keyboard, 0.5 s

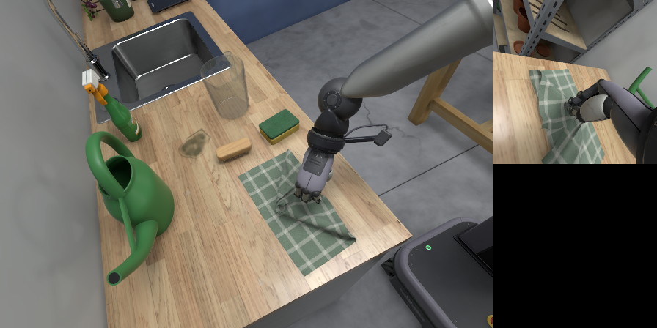R 57 487 235, 0 100 0, -56 0 -83, 0, tips 12 42 101, 20 42 106, 3 38 104, -11 42 102. Camera 543, -15 82 56, 98 18 0

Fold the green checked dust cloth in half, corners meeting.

> a1 w13 e11 z6 thumb -2 -11 0 index 3 9 1 middle -1 8 1 ring 0 6 0
